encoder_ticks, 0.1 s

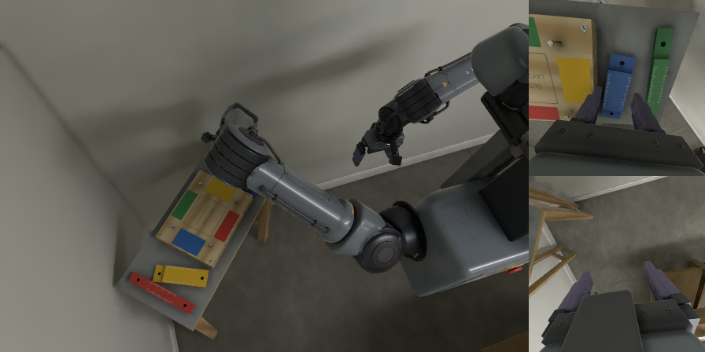R joints 110 1 -89 112 -84 19 -158, 314 63 195, 0 0 -100, 0 -100 0, 94. L joints -43 135 8 104 -41 21 -6, 451 451 68, 0 0 -100, 64 -76 0, 53. Torso joints 479. Base. Camera -110 548 1132, 43 -15 -89, -28 -96 3
3296,2061,1036,3320,1095,2262,249,94,1564,3580,2135,3230,1584,2289,1985,53,479,0,0,2048

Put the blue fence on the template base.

3296,2061,1036,3320,1095,2262,249,94,1560,3579,2136,3230,1586,2287,1985,54,479,0,0,2048
